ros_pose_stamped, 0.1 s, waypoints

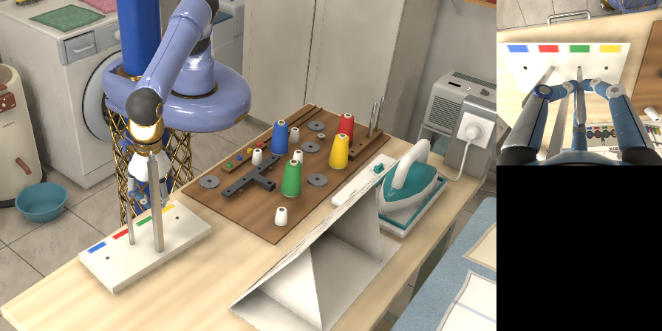R 374 -480 111, 0 0 -100, 61 79 0, 6, tips 0 -9 146, 10 6 146, -11 6 146. Base. Camera 1094 -1110 916, -47 65 -59, 79 61 4
pose: {position: {x: 0.3739, y: -0.4800, z: 0.1112}, orientation: {x: 0.323, y: 0.946, z: 0.000, w: 0.001}}
gripper: {position: 0.0063}
thumb: {thumb_x: 0.0000, thumb_y: -0.0091, thumb_z: 0.1457}
index: {index_x: 0.0100, index_y: 0.0059, index_z: 0.1455}
middle: {middle_x: -0.0111, middle_y: 0.0063, middle_z: 0.1460}
base: {forward: 0.0000, left: 0.0000, turn_left: 0.000}

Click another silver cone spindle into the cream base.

pose: {position: {x: 0.3739, y: -0.4800, z: 0.1032}, orientation: {x: 0.322, y: 0.947, z: -0.001, w: 0.001}}
gripper: {position: 0.0000}
thumb: {thumb_x: 0.0000, thumb_y: 0.0008, thumb_z: 0.1401}
index: {index_x: -0.0050, index_y: 0.0009, index_z: 0.1375}
middle: {middle_x: 0.0048, middle_y: -0.0011, middle_z: 0.1369}
